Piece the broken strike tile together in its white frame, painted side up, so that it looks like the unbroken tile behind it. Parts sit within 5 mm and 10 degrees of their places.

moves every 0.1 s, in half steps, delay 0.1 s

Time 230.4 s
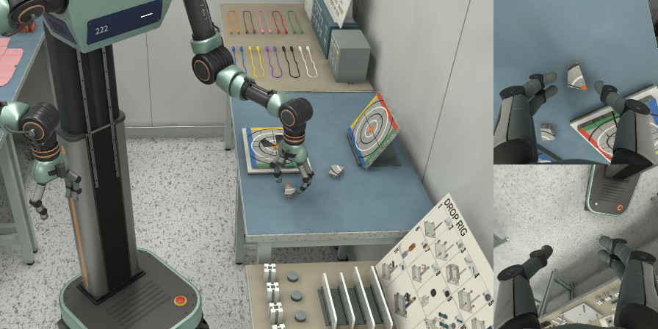C535 R394735531502600502554498584070t500456646i512543647m488543647e316664545 L541766599501600499415501553056t500537645i512464646m488464646e481699652

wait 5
L499498504
hold
L499498504
hold
hold
hold
hold
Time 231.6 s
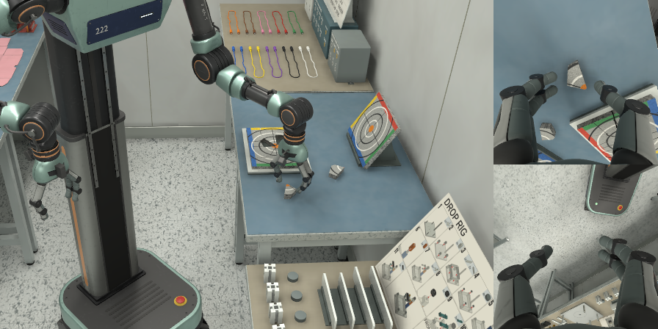C535 R394736531502600502554498584070t500456646i512543647m488543647e316664545 L541765599501600499415501553056t500537645i512464646m488464646e481699653

hold
L500514502
L500528502
L498530502
L500518502
L500508502
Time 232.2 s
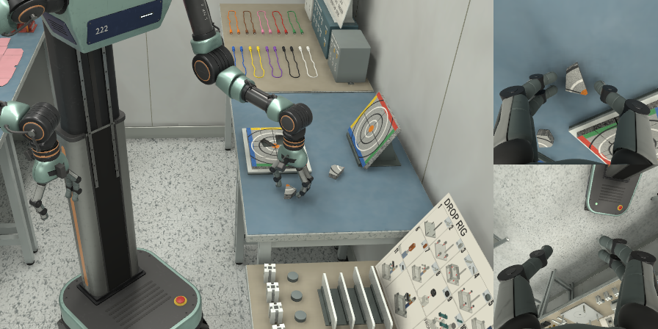C535 R394736531502600502554498584070t500456646i512543647m488543647e316664545 L540771599501600499415501553056t500537645i512464646m488464646e481699652

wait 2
Lt500496500i500504500m500504500
Lt500488500i500512500m500512500
Lt500488500
Lt500488500i500512500m500512500
Lt500489500i500511500m500512500
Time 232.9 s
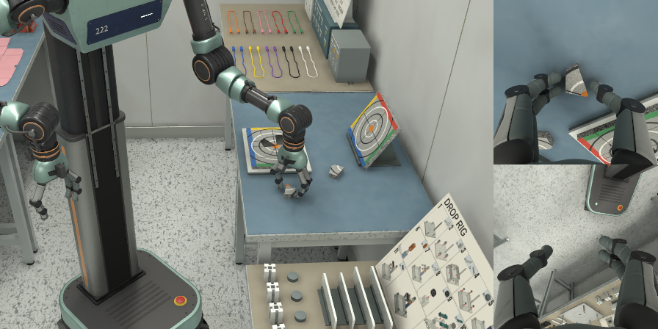C535 R394736531501600502554498584070t500456646i512543647m488543647e316664545 L541771599501600499415501553036t500527645i512474646m488474647e481699652

Lt500497500i500502500m500502500
Lt500494498i500504499m500504499
Lt500490496i500506498m500507497
Li500507498
Lt500489496i500508497m500510497
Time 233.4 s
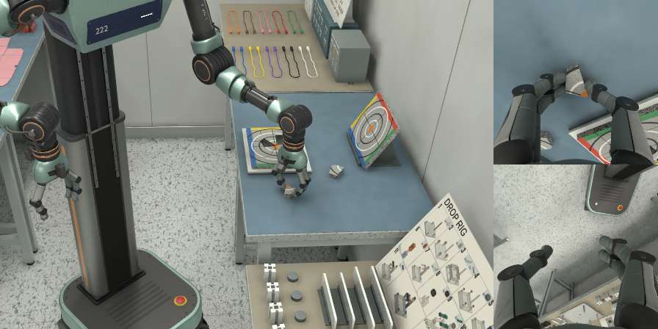C535 R394736531502600502554498584070t500456646i512543647m488543647e316664545 L541771599501600499415501553026t500521645i512479646m488478647e481699652

Lt500490497i500508498
hold
hold
L500476502
L497456504500504500500
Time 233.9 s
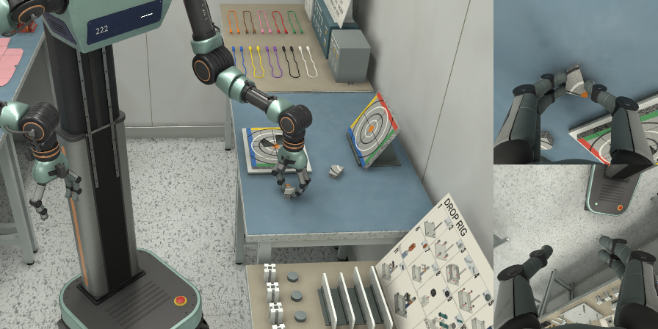C535 R394736531502600502554498584070t500456646i512543647m488543647e316664545 L541771599501600499415501553025t500521645i512480646m488479646e481699652

L495450519500518500500
L488460539500540500500
L483474562500564500500
L476488579500584500500
L475498587500594500500
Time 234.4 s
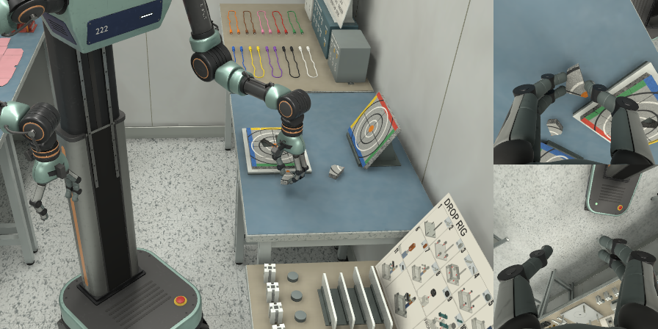C535 R394736531502600502554498584070t500456646i512543647m488543647e316664545 L539762606501600499432502573025t500521645i512480646m488479646e479700661

L475500589500598502500
L475500587500596502500
L475500585500594500500
L473498585500594500500
L473498585500594500500
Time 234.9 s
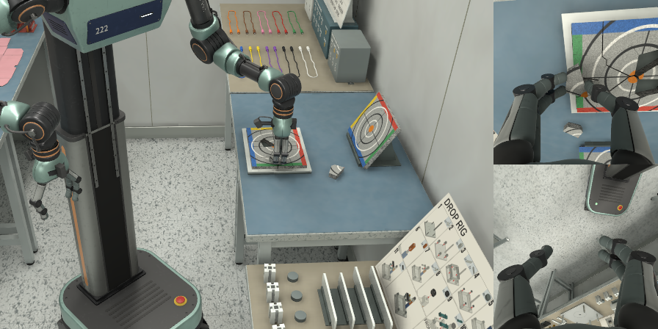C535 R394735531501600502554498584070t500456646i512543647m488543647e316664545 L533762628500600498510502599025t500521645i512480646m488479646e477697686

L475498587500596500500
L475500585500594500500
L477504575502584500500
L480508564502570502500
L487510545500550502500
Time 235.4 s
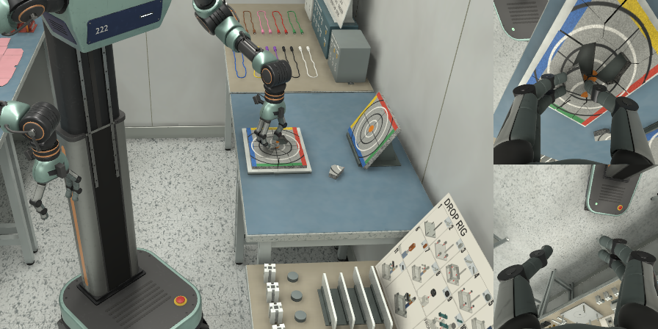C535 R394735531502600502554498584070t500456646i512543647m488543647e316664545 L527762650499600499580501561025t500521645i512480646m488479646e479683710

L492508527500530500500
L496504514500514500500
hold
hold
L498500500
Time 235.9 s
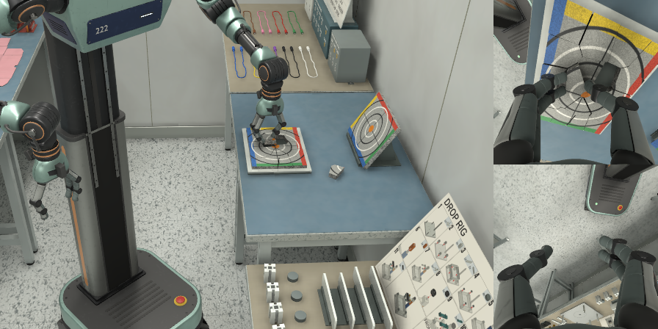C535 R394735531502600502554498584070t500456646i512543647m488543647e316664545 L525764656498600500592502538025t500521645i512480646m488479646e480678715

hold
hold
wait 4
L500498498
hold
hold
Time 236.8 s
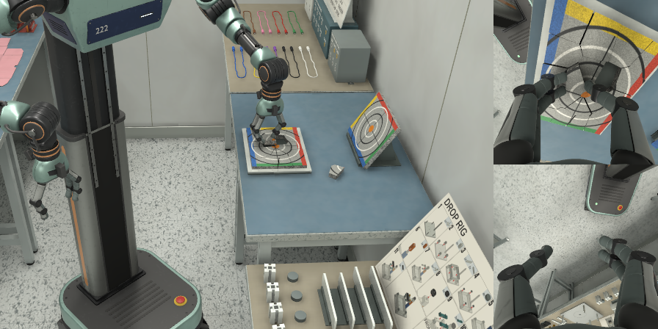C535 R394735531502600502554498584070t500456646i512543647m488543647e316664545 L525764656498600500592502538025t500521645i512480646m488479646e480678715

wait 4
L498500500
L498500498
L498502498500498500500
L500502500
L500504500
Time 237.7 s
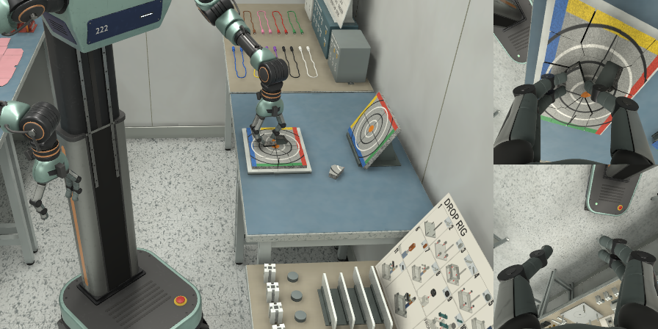C535 R394735531502600502554498584070t500456646i512543647m488543647e316664545 L525764656498600500592502539025t500521645i512480646m488479646e479679714

L500508500
L498508502
L498506502500502500500
hold
L500500500500502500500
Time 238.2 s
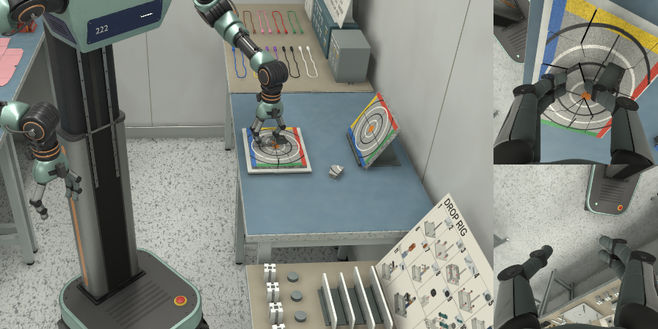C535 R394735531502600502554498584070t500456646i512543647m488543647e316664545 L525766656498600500592502538025t500521645i512480646m488479646e478680713

L500498500500500500500
hold
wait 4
Lt500494499i500504499m500505499
Lt500499500i500501500m500501500
Lt500501500i500499500m500499500
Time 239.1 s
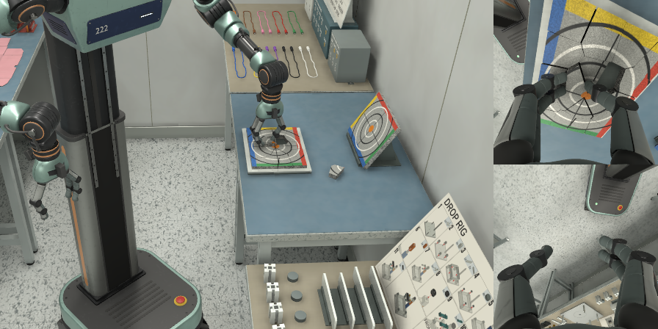C535 R394735531502600502554498584070t500456646i512543647m488543647e316664545 L525766656498600500592502538025t500521646i512480646m488478647e478681713

Lt500503500i500497500m500497500
Lt500504500i500496500m500496500
Lt500505500i500495500m500495500
Lt500505500i500495500m500497500
Lt500504500i500497500
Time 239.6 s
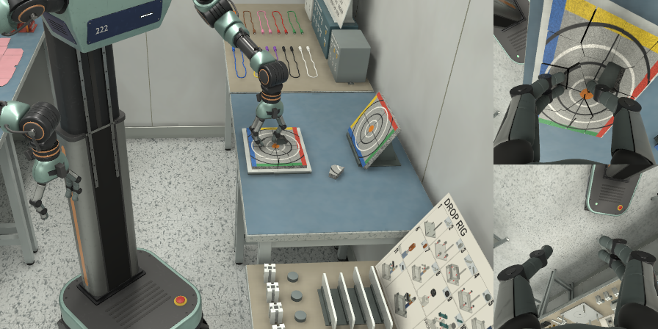C535 R394735531502600502554498584070t500456646i512543647m488543647e316664545 L525766656498600500592502538037t500527646i512474647m488473647e478681713

Lt500502500
hold
L500496500
L500486500
L498480500
L498484502
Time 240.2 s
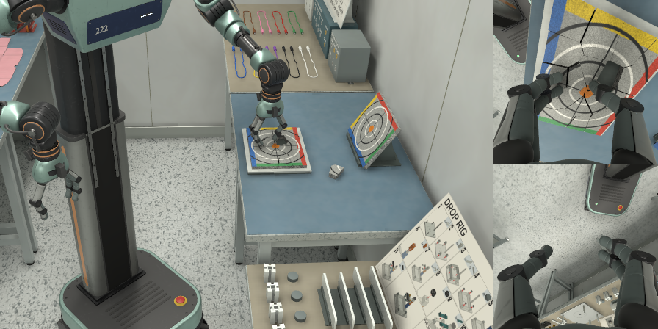C535 R394735531502600502554498584070t500456646i512543647m488543647e316664545 L525764656498600500592502538039t500529646i512473647m488473647e479680714

L500490502
hold
hold
hold
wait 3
L509498495500480500500t500508500i500492500m500492500
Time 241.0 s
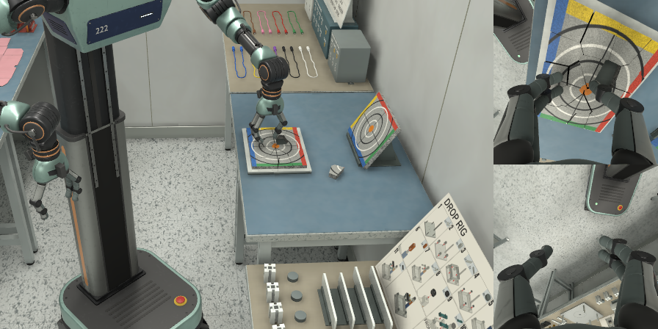C535 R394735531502600502554498584070t500456646i512543647m488543647e316664545 L525763656498600500592502538039t500529646i512473647m488473647e480678715

L520500489500456500500t500513500i500486500m500486500
L535500481500428500500
L544500476500408500500
L548500475500398500500
L551500473500394498500
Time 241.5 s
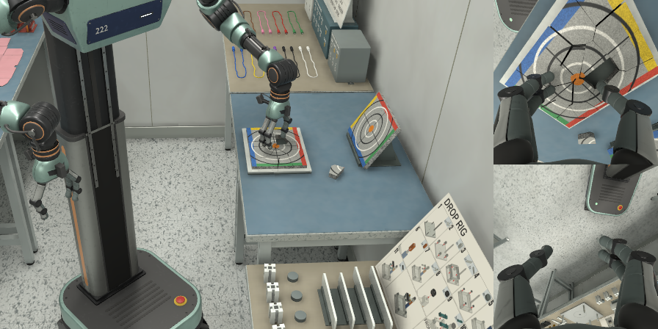C535 R394735531502600502554498584070t500456646i512543647m488543647e316664545 L533763651498600499558502581064t500541646i512460647m488460647e483682710

L548498475500398498500
L549498473500396498500
L548498475500396500500
L549498473500394500500
L548498475500396500500
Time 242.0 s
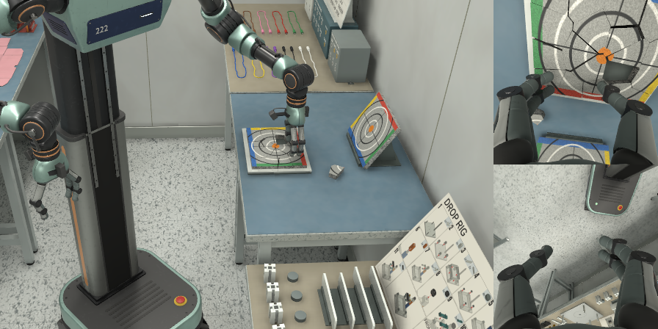C535 R394735531502600502554498584070t500456646i512543647m488543647e316664545 L547763643500600498460502592065t500542646i512459647m488459647e489688696

L548500475500398498500
L548498475500398498500
L549498473500398498500
L549498473500394500500
L549498473500394500500
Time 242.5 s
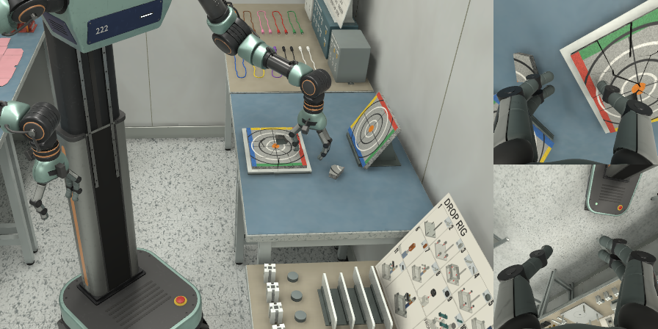C535 R394735531501600502554498584070t500456646i512543647m488543647e316664545 L558763637501600499405502532065t500542646i512459647m488459647e494691686

L548498475500398500500
L548498475500396498500
L548498475500398498500
L548498475500398498500
L542502478500410500500
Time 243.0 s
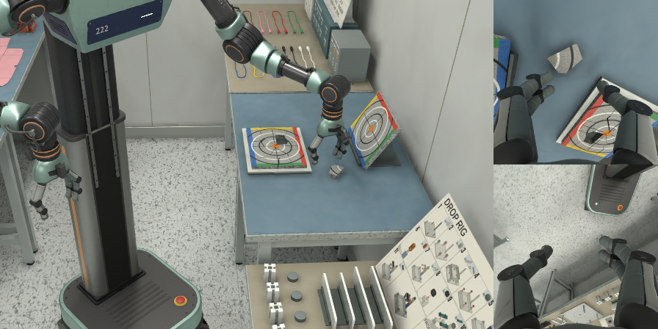C535 R394735531501600502554498584070t500456646i512543647m488543647e316664545 L572763628501600501423501436065t500542646i512459647m488459647e504689667

L535506483500426500500
L522508487500446500500
L513508492500466498500
L506506499500484498500
hold
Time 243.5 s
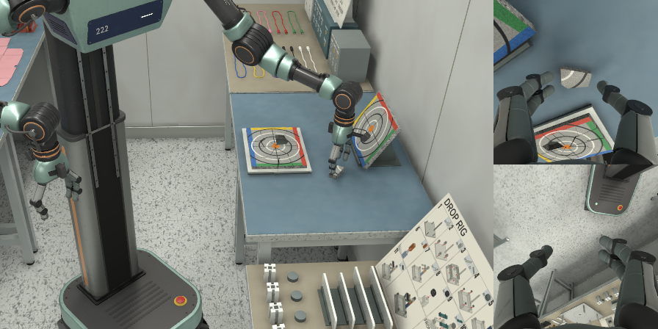C535 R394736531501600502554498584070t500456646i512543647m488543647e316664545 L578765625500600501456501410065t500542646i512459647m488459647e509686659

hold
hold
hold
hold
L498498500
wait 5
L499498504
hold
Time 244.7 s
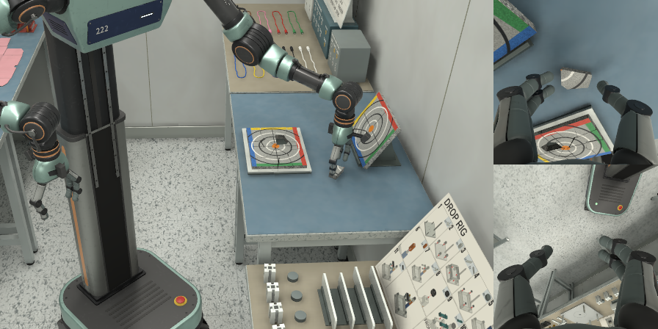C535 R394735531501600502554498584070t500456646i512543647m488543647e316664545 L578766625501600501457502410065t500542646i512459647m488459647e509686659

hold
hold
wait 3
L498512500
L498526500
L498528500
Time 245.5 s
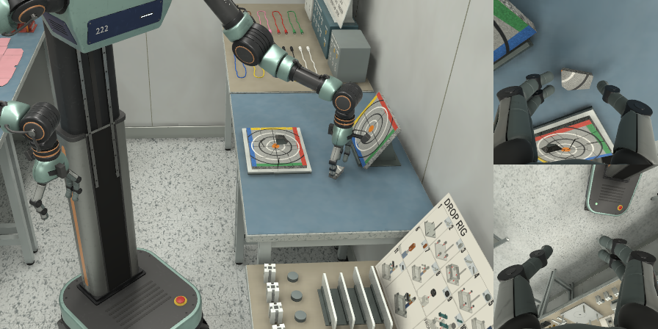C535 R394735531501600502554498584070t500456646i512543647m488543647e316664545 L578767625500600501457501410065t500542646i512459647m488459647e510685659

L498520502
hold
hold
hold
Lt500496500i500504500m500504500
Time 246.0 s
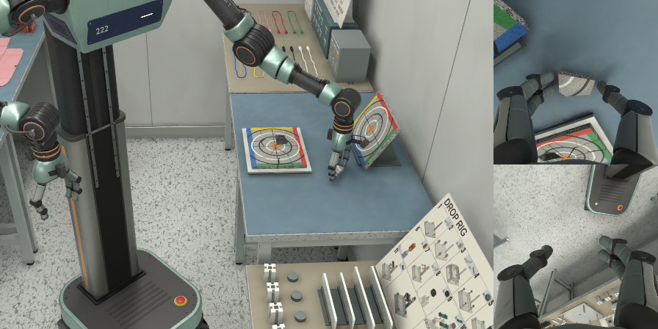C535 R394736531501600502554498584070t500456646i512543647m488543647e316664545 L578771625501600501457502410065t500542646i512459647m488459647e510685656

Lt500488500i500512500m500512500
Lt500488500i500512500
Lt500498500i500501500m500501500
Lt500495499i500503499m500503499
Lt500491497i500507498m500507498
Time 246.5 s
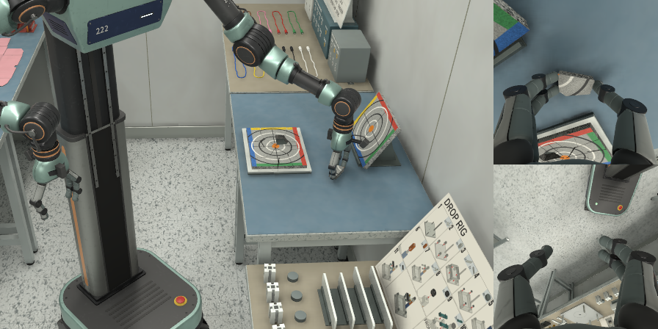C535 R394735531501600502554498584070t500456646i512543647m488543647e316664545 L578771625501600501457502410051t500534646i512466647m488466647e510685656

Lt500488497i500510498m500509498
hold
Lt500489498m500509499
hold
hold
L498476500i500509499
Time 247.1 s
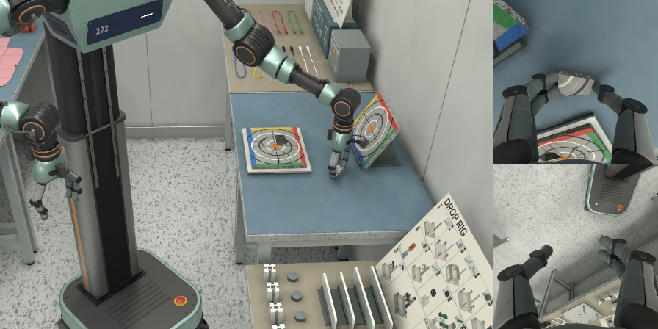C535 R394735531501600502554498584070t500456646i512543647m488543647e316664545 L578771625501600501457502410048t500532645i512467646m488468647e510685656

L496456501500502500500
L488450512500518500500
L474458522500540500500
L460474537500566500500
L449488545500584500500
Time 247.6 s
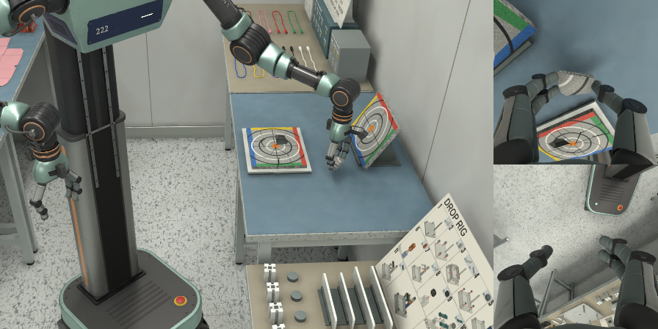C535 R394736531501600502554498584070t500456646i512543647m488543647e316664545 L576763627501600501445502416048t500532645i512467647m488468647e507687664

L442498550500594500500
L442498548500594502500
L445500546500594502500
L444498548500594502500
L444498548500594500500
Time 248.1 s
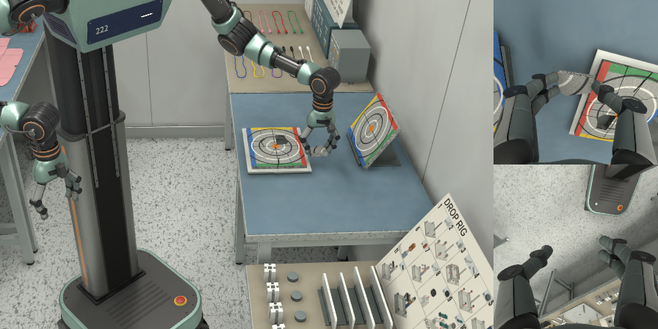C535 R394735531501600502554498584070t500456646i512543647m488543647e316664545 L561761640502600500401502490047t500532645i512467647m488468647e496689689

L444498548500594500500
L442500548500594500500
L442498550500596502500
L444498548500594502500
L445498546500592502500
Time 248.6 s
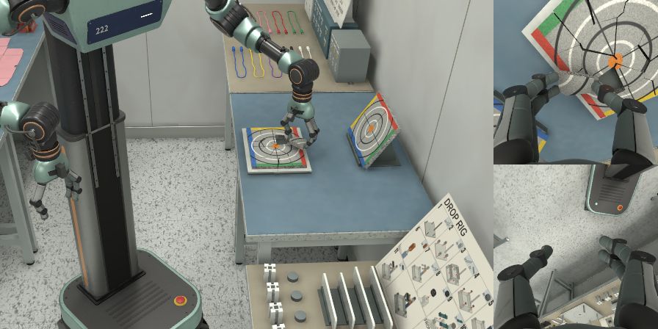C535 R394735531501600502554498584070t500456646i512543647m488543647e316664545 L548761652502600499421502562047t500532645i512467647m488468647e491682705

L449504543500584500500
L458506534500570500500
L470508524500548500500
L482508515500530502500
L491506507500514502500
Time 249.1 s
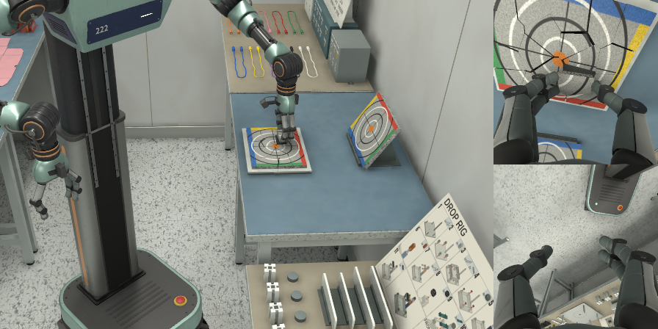C535 R394735531502600502554498584070t500456646i512543647m488543647e316664545 L537763662501600498479502598047t500532645i512467647m488468647e488672718

hold
hold
hold
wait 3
L500498500500502502500
L504498499499504506500
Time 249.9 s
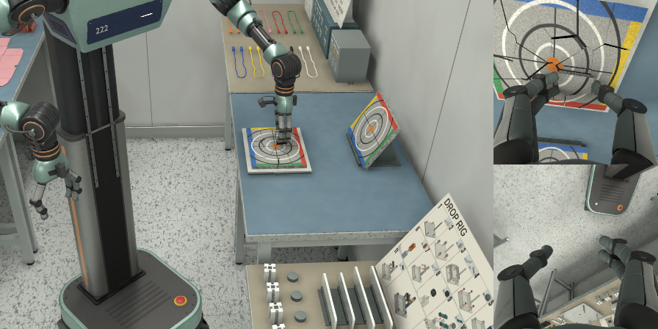C535 R394735531501600502554498584070t500456646i512543647m488543647e316664545 L536764663500600498482502598047t500532645i512467647m488468647e488672717

L504500499499506508500
L502504498
L500508500
L498508500
L498508500
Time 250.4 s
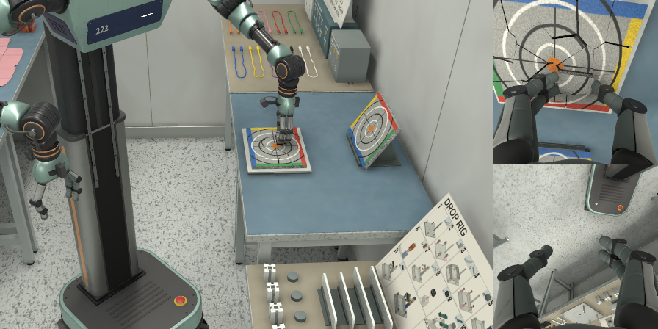C535 R394735531501600502554498584070t500456646i512543647m488543647e316664545 L537765662496600498485502599047t500532645i512467647m488468647e488674715

hold
L500502500
L500500502
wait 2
Lt500492499i500508499m500507499
Lt500497500i500503500m500503500
Lt500501500i500499500m500499500
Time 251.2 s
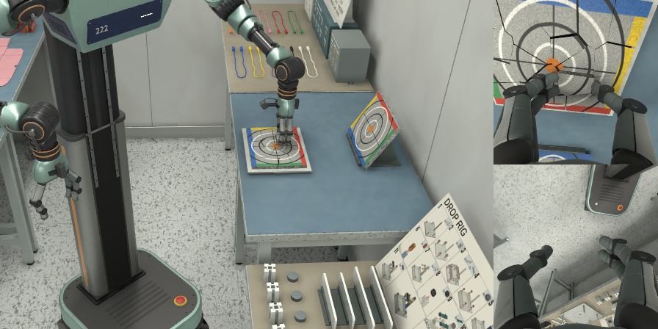C535 R394735531501600502554498584070t500456646i512543647m488543647e316664545 L537766662496600498485502599048t500532645i512467647m488468647e488675715

Lt500502500i500498500m500498500
Lt500503500i500497500m500496500
Lt500504500i500496500m500495500
Lt500506500m500494500
L500500500t500506500m500495500
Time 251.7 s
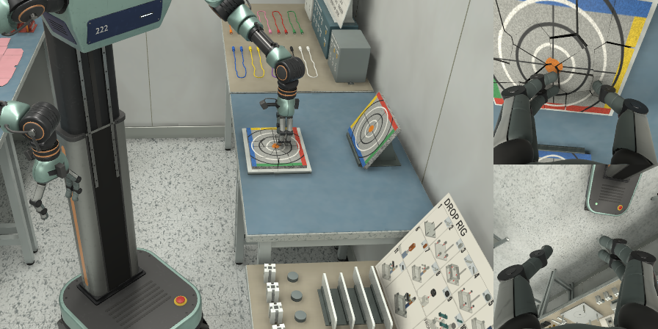C535 R394735531502600502554498584070t500456646i512543647m488543647e316664545 L537766662496600498485502599053t500535645i512464647m488466647e488675715

Lt500505500m500496500
Lm500497500
Lm500497500
L500490500m500498500
L498482500
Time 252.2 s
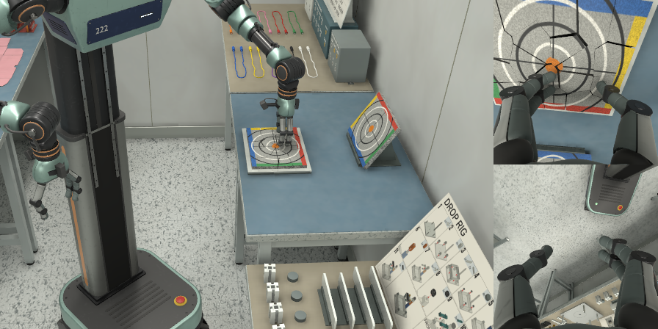C535 R394735531502600502554498584070t500456646i512543647m488543647e316664545 L537766662496600498485502599063t500541645i512462647m488460647e488675715

L498480502t500499500m500501500
L500486502t500498500m500502500
L500492500
hold
L498498500
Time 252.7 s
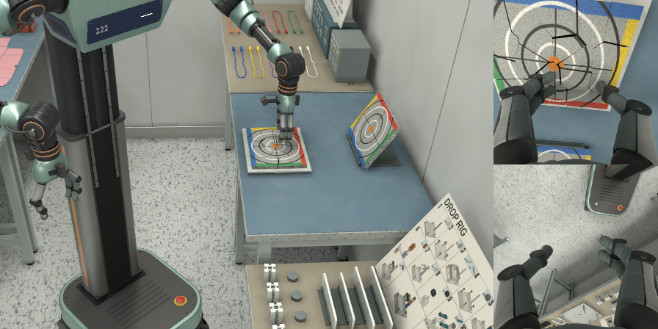C535 R394735531501600502554498584070t500456646i512543647m488543647e316664545 L537763662496600498485502599061t500540645i512462647m488461647e490672717

hold
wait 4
L500492476t500506500i500493500m500494500
L500484447
L501480411500500498500
L501478387
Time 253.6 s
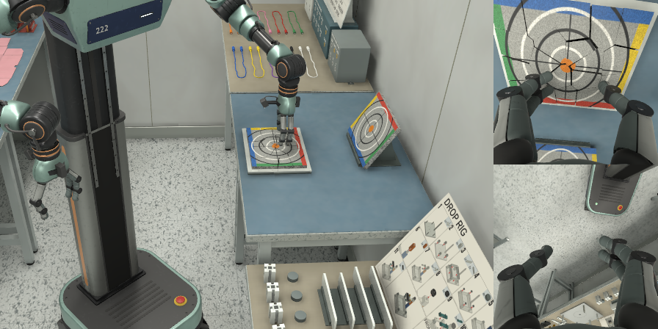C535 R394735532501600501554498584070t500456646i512543647m488543647e316664545 L537761652496600498485502599071t500545645i512457647m488456647e488680710

L500468377500500498500
L500454375501500496500
L500444375
L500438379
L502436379500500498500
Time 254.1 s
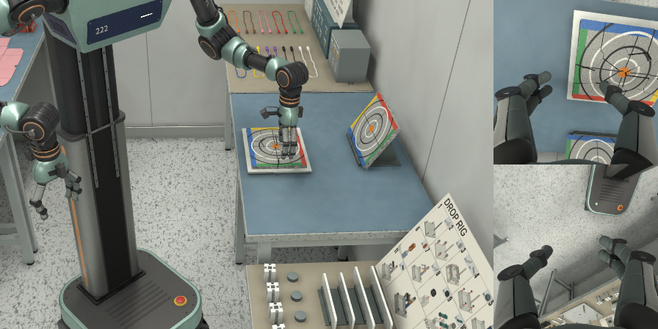C535 R394735531501600502554498584070t500456646i512543647m488543647e316664545 L537749620498600498485502599073t500545645i512456647m488456647e483697678

L502436381
L500440391500500498500
L499446409500500498500
L499462439
L499474464
